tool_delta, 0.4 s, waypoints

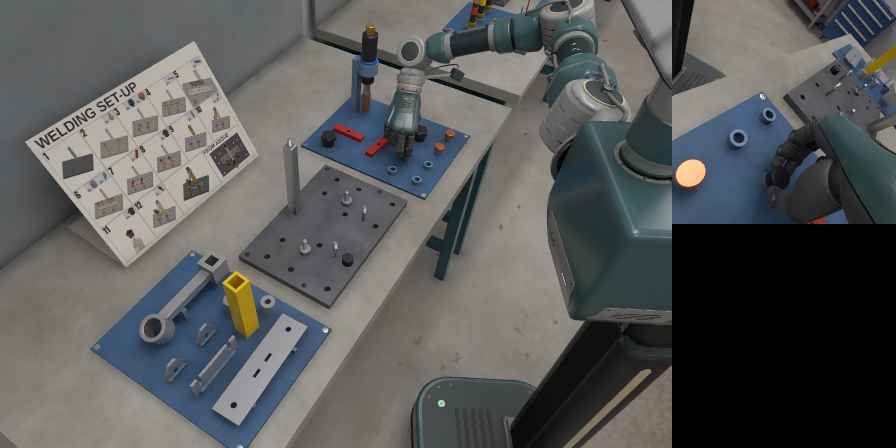R 175 830 960, 0 100 0, -25 0 -97, 17, tips 15 29 124, 24 61 125, 6 61 125, -10 40 63, -21 39 57. Base. Camera 860, 0 76 65, 100 -1 0

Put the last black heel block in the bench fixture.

R499500477500500500485t501512497i499493498m500492497r500500495l501501497
